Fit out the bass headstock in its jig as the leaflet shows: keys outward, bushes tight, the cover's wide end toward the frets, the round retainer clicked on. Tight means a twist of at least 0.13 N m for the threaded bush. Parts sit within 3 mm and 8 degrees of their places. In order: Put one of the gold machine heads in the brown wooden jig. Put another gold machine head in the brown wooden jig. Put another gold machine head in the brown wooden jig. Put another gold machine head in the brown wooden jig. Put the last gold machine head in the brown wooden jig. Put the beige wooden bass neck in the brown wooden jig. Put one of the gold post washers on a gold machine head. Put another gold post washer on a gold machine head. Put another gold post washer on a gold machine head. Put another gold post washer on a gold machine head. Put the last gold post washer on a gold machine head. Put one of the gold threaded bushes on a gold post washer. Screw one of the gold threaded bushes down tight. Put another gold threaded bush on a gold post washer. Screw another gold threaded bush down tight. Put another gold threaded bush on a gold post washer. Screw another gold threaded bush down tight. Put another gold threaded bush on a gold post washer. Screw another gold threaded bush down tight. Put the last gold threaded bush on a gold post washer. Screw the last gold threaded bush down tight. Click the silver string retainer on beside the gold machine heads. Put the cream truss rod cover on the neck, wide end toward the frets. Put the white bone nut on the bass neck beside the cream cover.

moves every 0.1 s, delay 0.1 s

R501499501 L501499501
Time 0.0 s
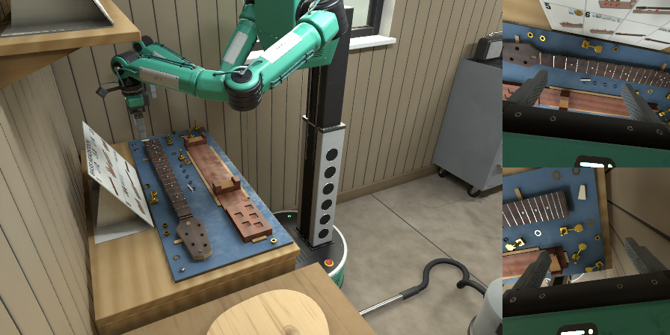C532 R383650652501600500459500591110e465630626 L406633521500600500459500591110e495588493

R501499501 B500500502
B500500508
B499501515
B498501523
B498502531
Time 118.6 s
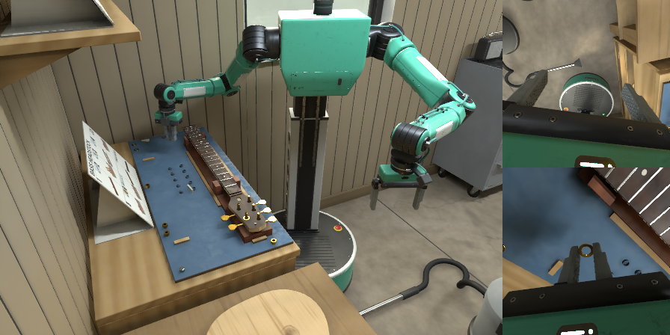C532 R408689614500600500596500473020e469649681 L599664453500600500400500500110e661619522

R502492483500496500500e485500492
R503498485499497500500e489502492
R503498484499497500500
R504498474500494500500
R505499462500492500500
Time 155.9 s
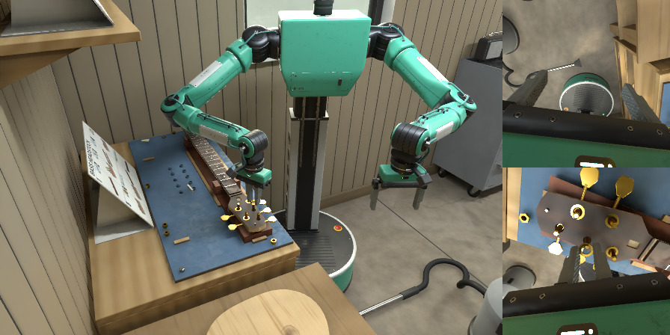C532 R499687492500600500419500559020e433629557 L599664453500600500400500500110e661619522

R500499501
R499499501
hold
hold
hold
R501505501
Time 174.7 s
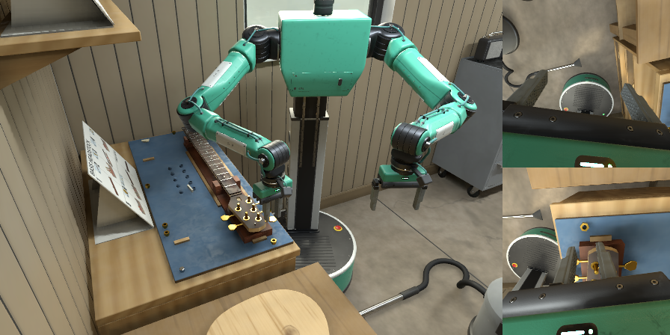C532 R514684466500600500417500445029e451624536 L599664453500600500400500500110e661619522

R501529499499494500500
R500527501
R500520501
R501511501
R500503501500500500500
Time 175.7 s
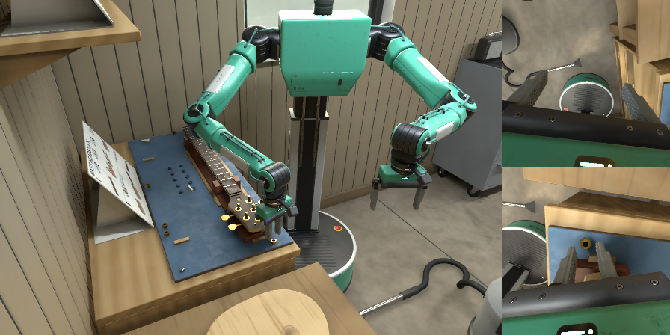C532 R515701465500600500426500433029e456630536 L599664453500600500400500500110e661619522

R500513501
R501507501
hold
hold
R500498502500500500471
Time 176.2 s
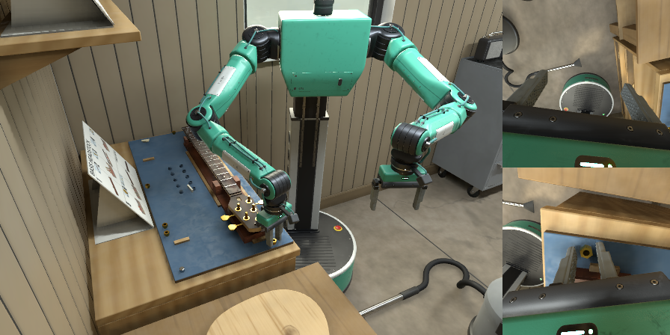C532 R515706465500600500427500432029e458633537 L599664453500600500400500500110e661619522

hold
R500499501
hold
R500497501
R500487501e499492496
R501476501
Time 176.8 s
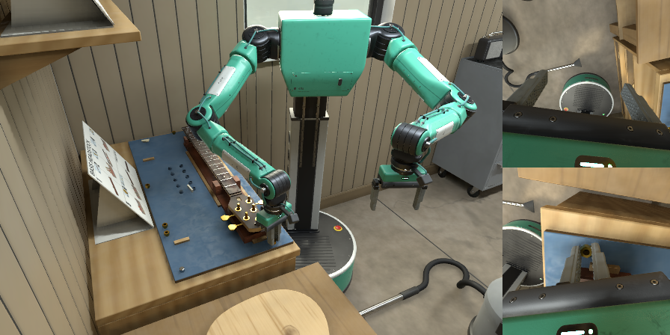C532 R515706465500600500427500432016e457633537 L599664453500600500400500500110e661619522

R500473501
R500476501
R500486501
hold
R501499501
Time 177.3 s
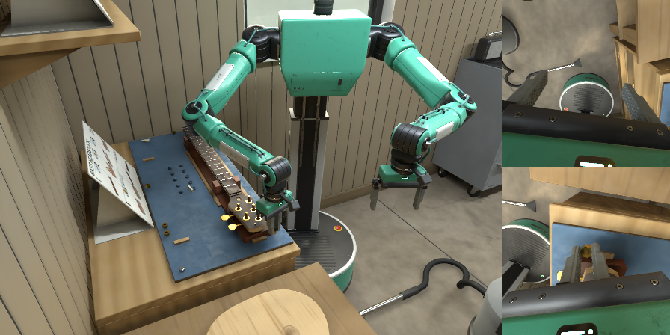C532 R515695465500600500427500432016e455628536 L599664453500600500400500500110e661619522

hold
hold
hold
R500485501
R499472502499498500500
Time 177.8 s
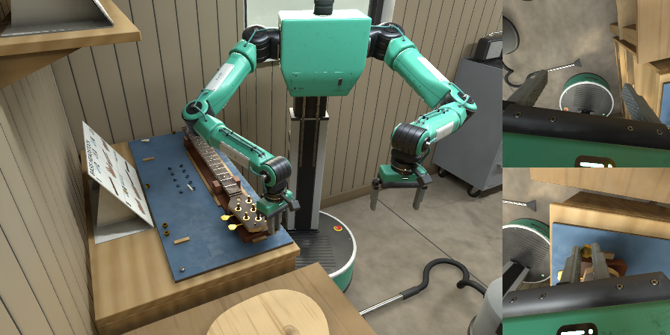C532 R515694465500600500427500432016e455628536 L599664453500600500400500500110e661619522

R498468503499491500500
R496474505500483500500
R494484506501474500500
R491495507501468501500
R491500508500466501500e491492503
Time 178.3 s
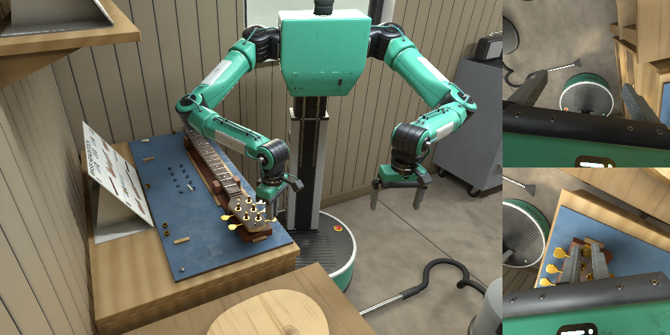C532 R513682467501600500446500416016e450622536 L599664453500600500400500500110e661619522

R492499509500465500500
R491498508500466500500
R491499508500465500500
R491499508500465500500
R491499508500465500500
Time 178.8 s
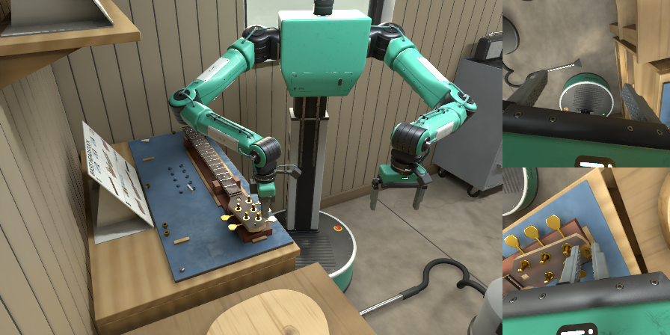C532 R507682471500600500516500401016e444618538 L599664453500600500400500500110e661619522

R492499508500466500500
R491499508500465500500
R491499508500465500500e493492503
R491499509500465500500
R492499508500465501500
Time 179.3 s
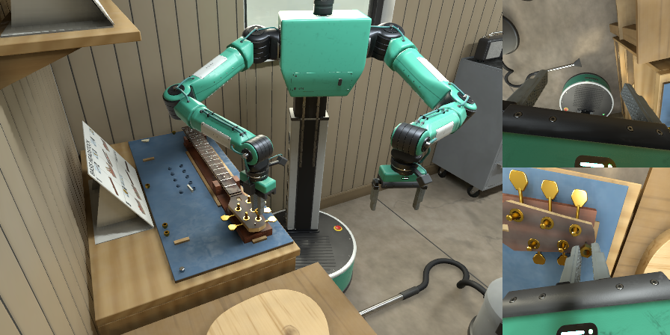C532 R502682474501600500573500432016e439615542 L599664453500600500400500500110e661619522

R492499508500465500500
R492498508500466500500
R491499508500465500500
R491499508500465500500
R492499508500466500500
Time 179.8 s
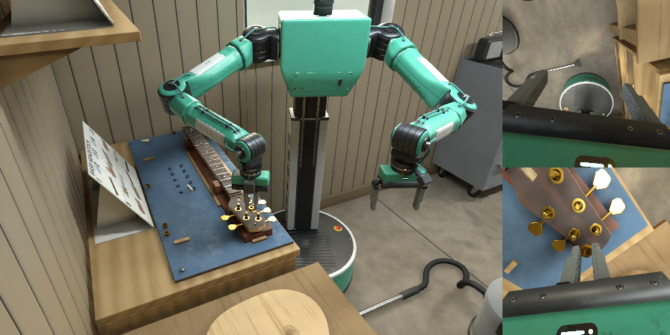C532 R497682478500600501600500492016e434612545 L599664453500600500400500500110e661619522

R492499508500468500500e495493503
R493499507500471500500
R496503505500479500500
R497507504500488500500
R499505502
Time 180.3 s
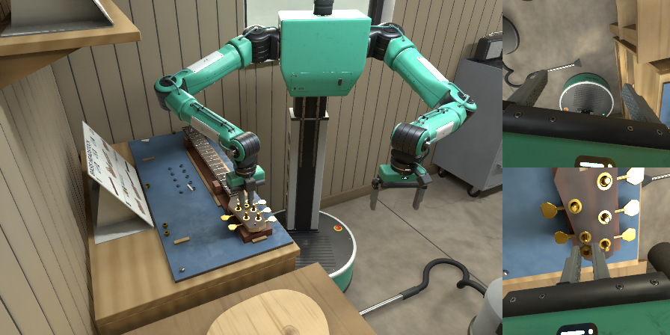C532 R493683481500600501591499541016e431610548 L599664453500600500400500500110e661619522

hold
hold
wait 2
R501502501500495500500
R500505501500491501500
R500506501500493501500
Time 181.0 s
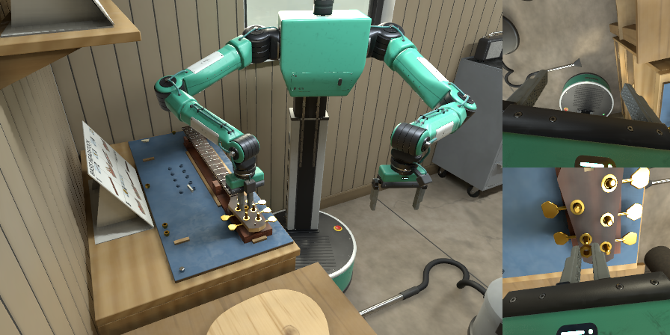C532 R493685481500600501589499546016e431610548 L599664453500600500400500500110e661619522

R501506501
R501509501
R500511501
R500509501
R500507501499500500500
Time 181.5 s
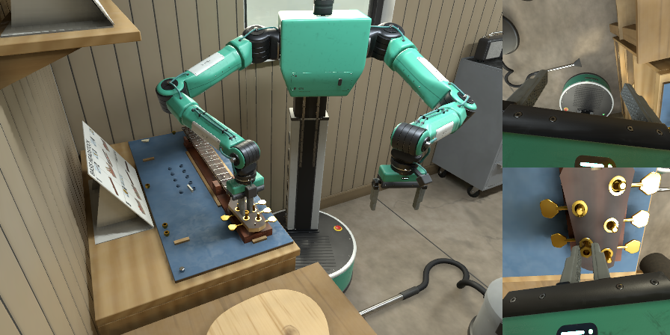C532 R493690481500600501586500551016e432612548 L599664453500600500400500500110e661619522

R500506501
R500504501
R501502501
hold
hold
R501500501500524500500
